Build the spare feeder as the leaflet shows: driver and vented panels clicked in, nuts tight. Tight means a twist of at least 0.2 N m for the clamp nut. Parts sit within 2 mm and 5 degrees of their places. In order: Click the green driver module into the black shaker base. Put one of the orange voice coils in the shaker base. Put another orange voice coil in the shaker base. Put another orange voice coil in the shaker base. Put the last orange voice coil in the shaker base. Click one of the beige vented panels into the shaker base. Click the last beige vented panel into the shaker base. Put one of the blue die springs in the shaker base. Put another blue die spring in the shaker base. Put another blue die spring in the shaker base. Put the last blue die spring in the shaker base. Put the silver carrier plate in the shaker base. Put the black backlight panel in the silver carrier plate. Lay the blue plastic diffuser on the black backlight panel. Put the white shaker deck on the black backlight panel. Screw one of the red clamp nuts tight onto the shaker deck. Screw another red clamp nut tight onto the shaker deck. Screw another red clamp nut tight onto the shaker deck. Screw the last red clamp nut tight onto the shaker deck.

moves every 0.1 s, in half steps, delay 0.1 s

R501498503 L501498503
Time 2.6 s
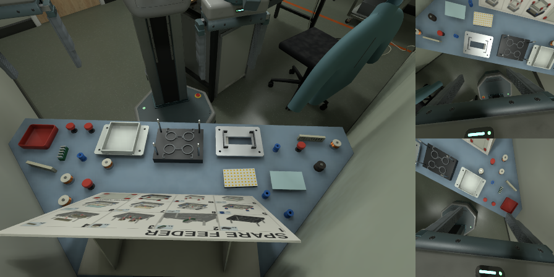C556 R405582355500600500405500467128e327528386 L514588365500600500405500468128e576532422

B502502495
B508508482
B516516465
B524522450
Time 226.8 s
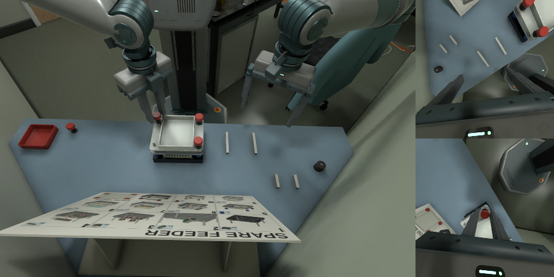C556 R464618350499600500560500580032e386521367 L544614350500600500412500548128e615553396

R498498503500358500500e487534491
R498500503500358500500
R499500502500356500500
R499500502500356500500e493530493
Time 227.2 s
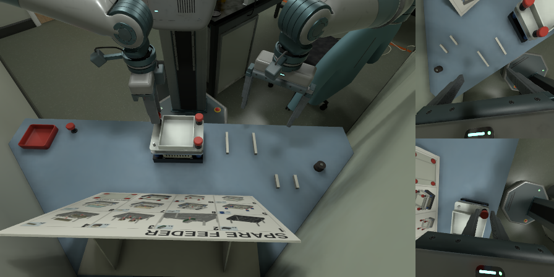C556 R464618350500600500484500599032e384526366 L544614350500600500412500548128e615553396

R497498501500356500500
R497498501500358500500
R499498502500358500500e494528494
R499498502500356500500
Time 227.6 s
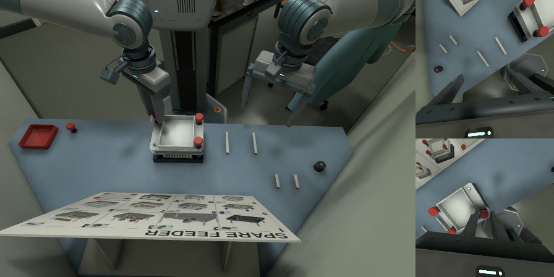C556 R464618350500600500417500556032e382531365 L544614350500600500412500548128e615554396

R498500503500356500500
R498498503500356500500e499526494
R498500503500356500500
R499498502500356500500e501520496
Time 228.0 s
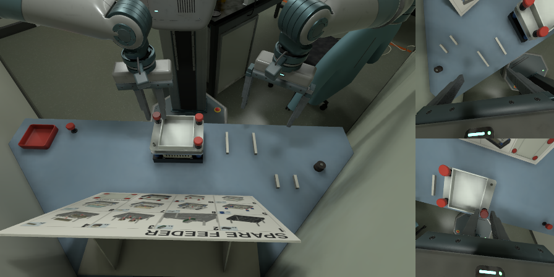C556 R464618350500600500402500479032e381535364 L544614350500600500412500548128e615553396

R499498502500358500500
R499498502500366500468
R499498502500404500500
R497498501498456499500
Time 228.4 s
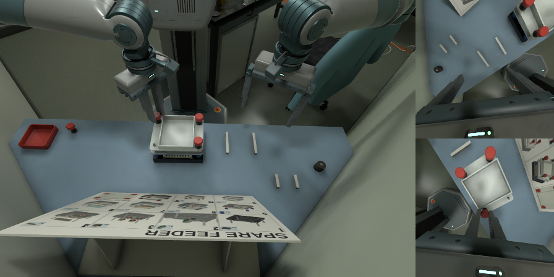C556 R464618350500600501445501416024e381538364 L544614350500600500412500548128e615553396

R497500501498526499500e502494501
R497500501500586500500
R497500501500624500500
R497500501500642500500e505478503
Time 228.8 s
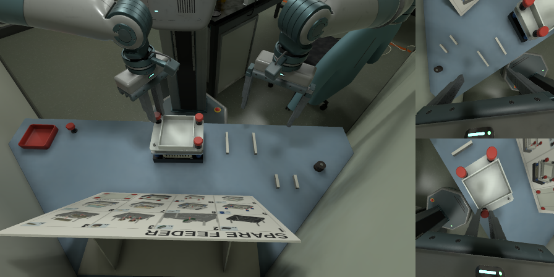C556 R464618350500600500433501426024e381538364 L544614350500600500412500548128e615554396

R497498501500646500500
R497498501500648500500
R497498501500650500500
R496498499500650500500e508478503
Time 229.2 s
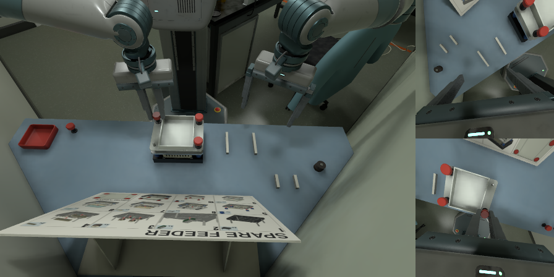C556 R464618350501600500400501497024e381535365 L544614350500600500412500548128e615554396

R494498501500650500500
R494498501500650500500
R494498501502650501500e511472505
R494498501502650501500
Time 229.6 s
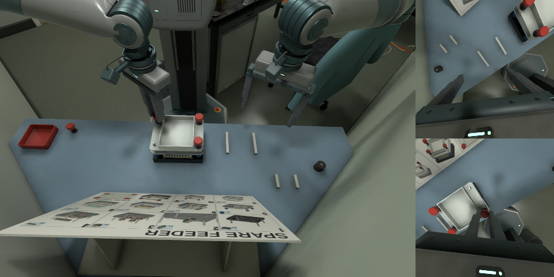C556 R465618350501600500431501572024e382531365 L544614350500600500412499548128e615553396

R494498501502650501500
R494498501502650501500
R493498503502650501500e516470506
R493498503502650501500
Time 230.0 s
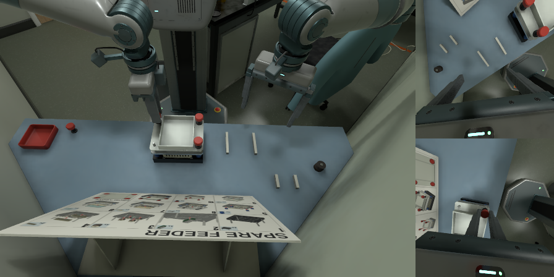C556 R465618350501600500507500600024e384527366 L544614350500600500412500548128e615554396

R493498503502650501500
R493498503502650501500e519466508
R493498503502650501500
R494498506502650501500
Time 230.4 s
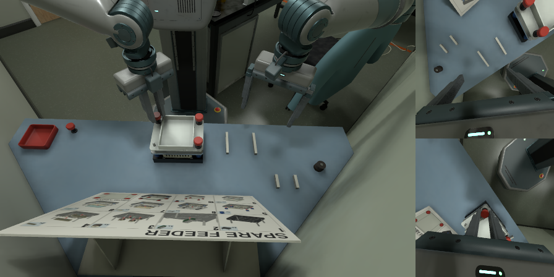C556 R464618349500600499579500562024e386521368 L544614350500600500412500548128e615553396

R494498506502650501500e522464510
R494498506502650501500e526460512
R495498504502650501500e528460512
R495498504502650501500
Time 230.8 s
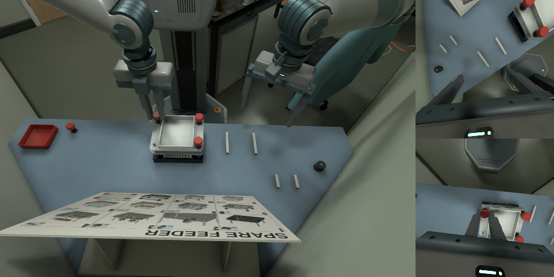C556 R464618349500600499599500483024e389514369 L544614350500600500412500548128e615553396

R497498505502650501500
R497498505502648501500e537456517
R497498505502648501500
R497498505502642501500
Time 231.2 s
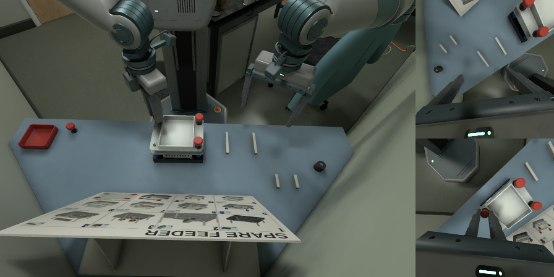C556 R464618350500600500554500416024e394507372 L544614350500600500412500548128e615553396

R498498503502604501500
hold
hold
hold
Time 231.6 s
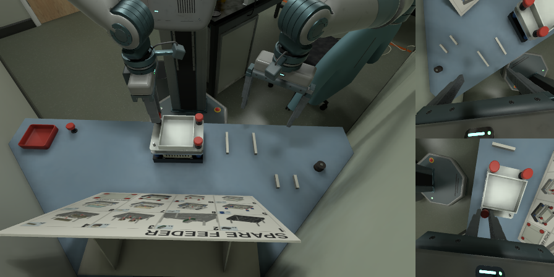C556 R464618350500600500502500400024e399501375 L544614350500600500412500548128e615554396

R498498503500502500500
hold
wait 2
R498498503500492500510
R498498503500478500509
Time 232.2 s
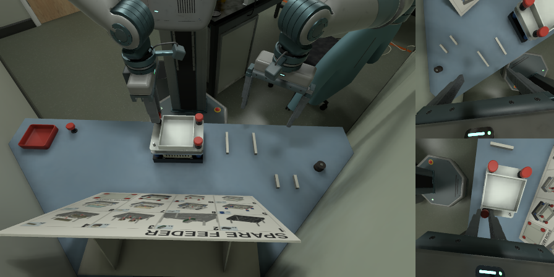C556 R464618350500600500501500400024e399501375 L544614350500600500412500548128e615554396

R498498503500440500500
R497498501500402500500
R497498501500374500500
R497498501500360500500
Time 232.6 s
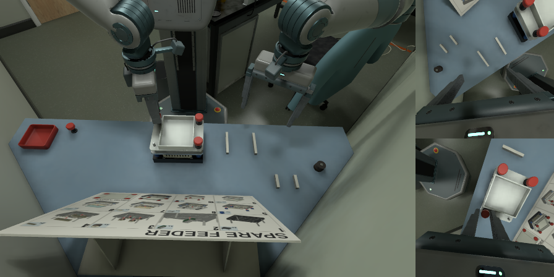C556 R464618350500600500527500404033e397503374 L544614350500600500412500548128e615554396

R497498501500356500500
R499498502500354500500e472548481
R498500503500354500500
R499500502498352499500
